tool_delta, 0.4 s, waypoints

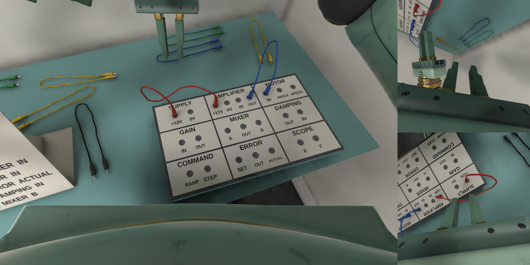R -56 276 311, -1 91 -41, -100 1 4, 21. L -204 176 338, 52 68 51, -70 0 71, 22. Base. Head 0 66. Camera 499, 0 91 40, 100 0 0

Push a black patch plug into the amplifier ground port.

R500500500500500500500 L500500500 B502506517
